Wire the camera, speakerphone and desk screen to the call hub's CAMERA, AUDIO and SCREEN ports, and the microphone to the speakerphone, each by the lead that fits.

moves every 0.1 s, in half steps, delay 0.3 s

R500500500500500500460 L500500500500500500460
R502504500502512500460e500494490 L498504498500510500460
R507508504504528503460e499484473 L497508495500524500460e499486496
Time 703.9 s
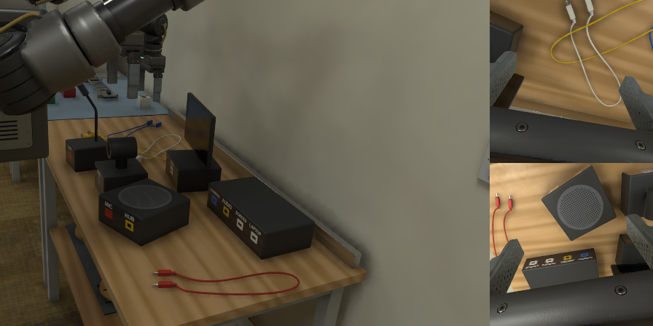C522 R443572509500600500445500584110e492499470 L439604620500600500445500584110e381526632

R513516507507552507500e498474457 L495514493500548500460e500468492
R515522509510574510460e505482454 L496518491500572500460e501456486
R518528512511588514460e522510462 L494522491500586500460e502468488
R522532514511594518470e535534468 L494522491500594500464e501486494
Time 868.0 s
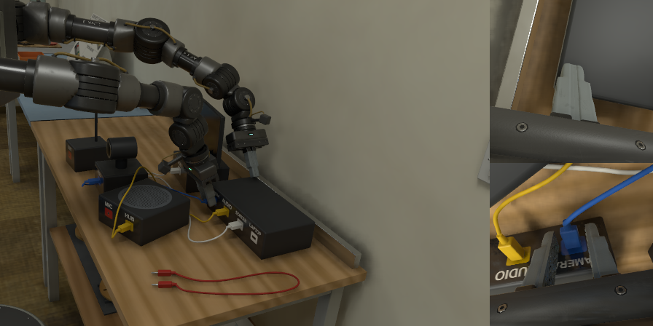C522 R495648540530594518448500585030e434566486 L525638563530582451415500447000e442560608

R480448437477430502500 L499382496
R486466428475422503500 L501432496
R487478424477420504500 L500496498
R484484426478418506500e496452467 L500550500
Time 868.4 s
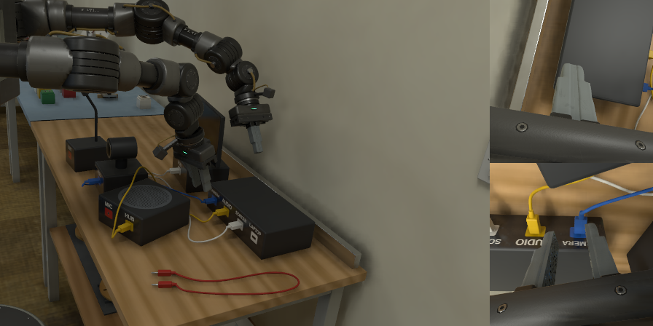C522 R490635532525595516424509565030e436553476 L525616563531582451415500447000e441547610

R484490427480418506500e493454472 L500578502
R485492430482416507500 L498574500
R487494432484416507500 L500552500
R489498433486414507500 L498526500
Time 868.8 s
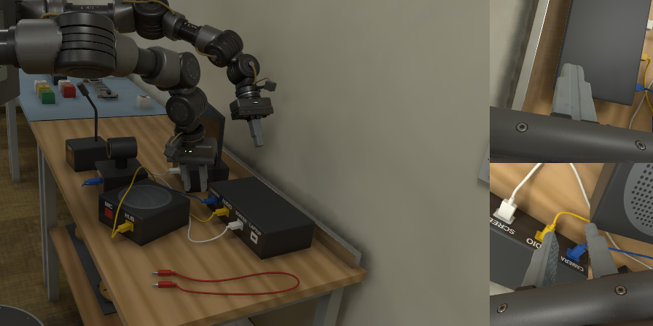C522 R487630516514598512401513510030e436542466 L525617563530582451415500447000e441544610

R489502433490414508500e499492484 L496514499
R487502430492414509500e501506474
R486502428494414511500e502510472
R484506426496416511500e501510474
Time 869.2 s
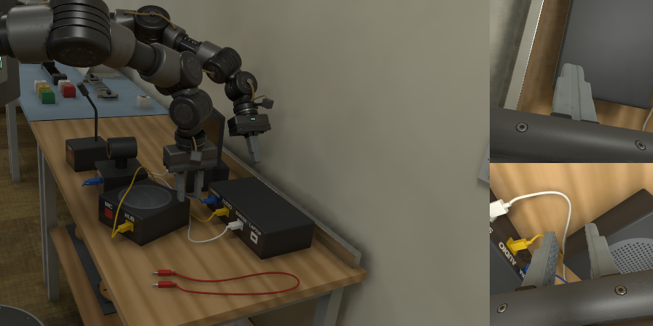C522 R484629502503600507414506449030e435535462 L525627563530582451415500447000e441552610

R484508426498418512500e501512474
R485514424500422512500e501520474
R489518422502426513500e502516480
R489524431504440513500e502518482
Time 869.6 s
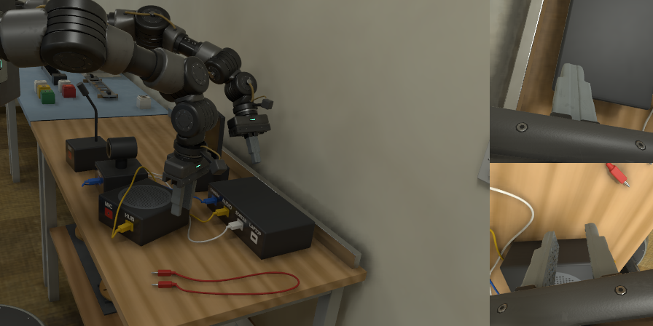C522 R481630486493600502460499409030e435536456 L525627563530582451415500447000e441552610

R489526445502454509500e502518482
R490530467501472504500e501522486
R497526485500488502500e502522492
R499516496
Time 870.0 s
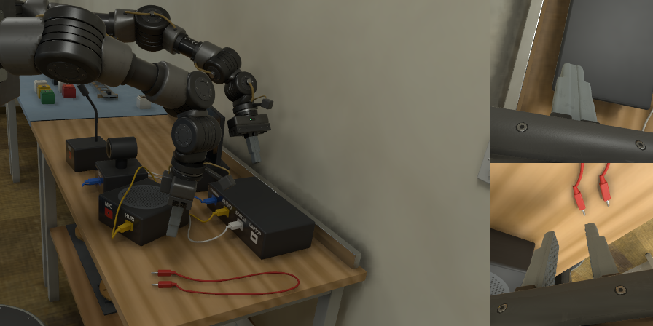C522 R478634471484599498507499400030e435540451 L525627563530582451415500447000e441552610

R500506500500500500500 L500498502
hold
hold
R500506502500500500494
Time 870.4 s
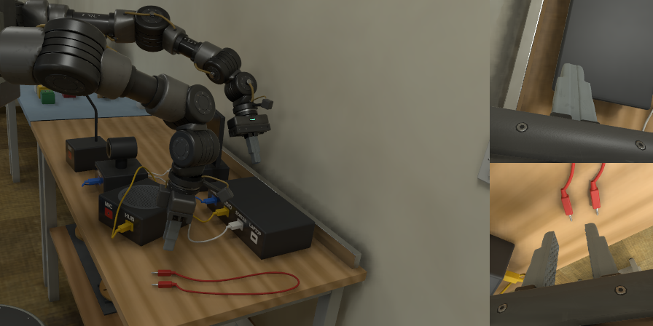C522 R478639468483598497516500401030e436544450 L525627563530582451415500447000e441552610

R502518502
R501534504
R501546504
R497554504e503550505
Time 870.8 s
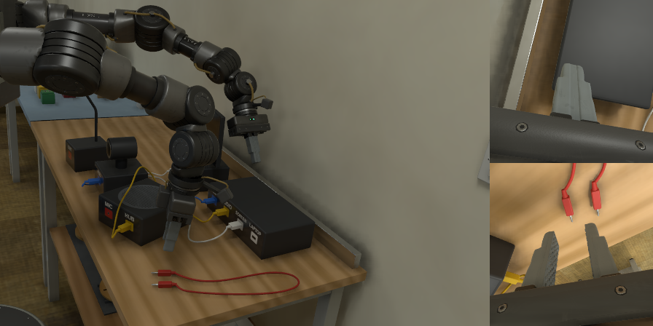C522 R478640468483598497516500401026e436544450 L525627563530582451415500447000e441552610

R496556501
R494552499
R496542501
R498526502
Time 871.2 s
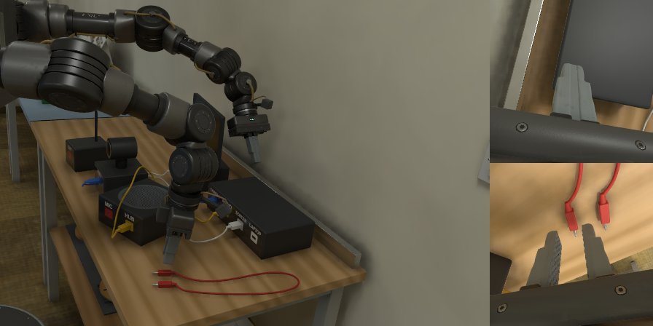C522 R477650469483598497516500401024e437552451 L525627563530582451415500447000e441552610

R498516500
hold
R500502500
hold
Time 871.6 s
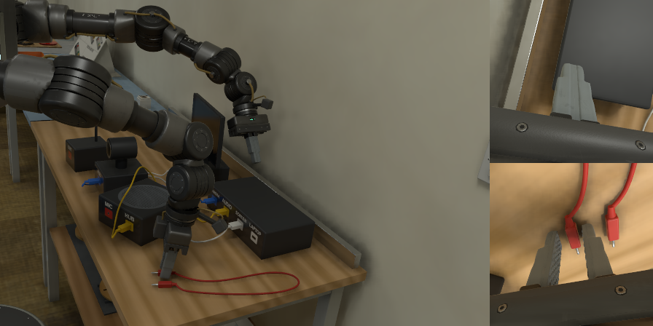C522 R477658469483598497516500401024e437559452 L525627563530582451415500447000e441552610

hold
R500500500500500500476
hold
hold
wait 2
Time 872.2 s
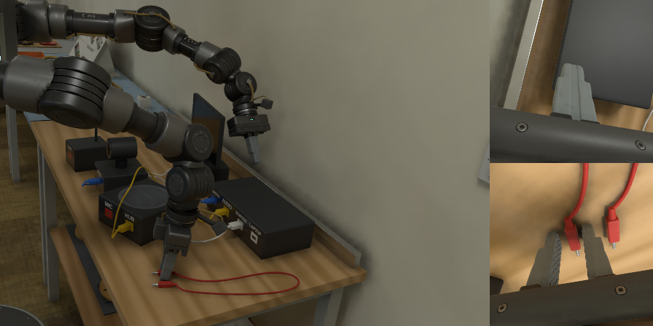C522 R477658469483598497516500401024e437560452 L525627563530582451415500447000e441552610

hold
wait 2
R500482500 L501482496502500500500
R498464502500506500500 L502458490506500501500
R490448508499526496500 L498428479509502504500
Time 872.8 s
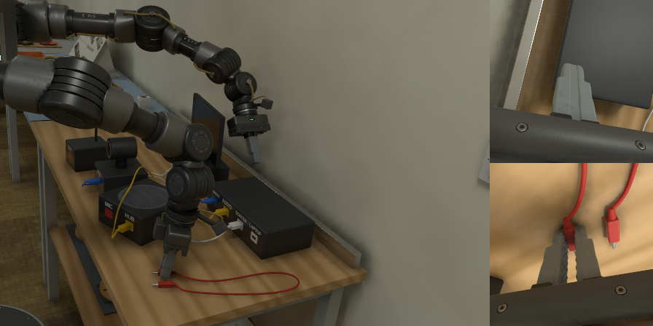C522 R477658469483598497516500401010e437560452 L525627563530582451415500447000e441552610

R479446514495548493500 L490410469513502509500
R472446517496564491500 L461414458516502509500
R466454518497572493500 L429436447520502512500
R465460522497576493500e486472448 L401462446524502513500
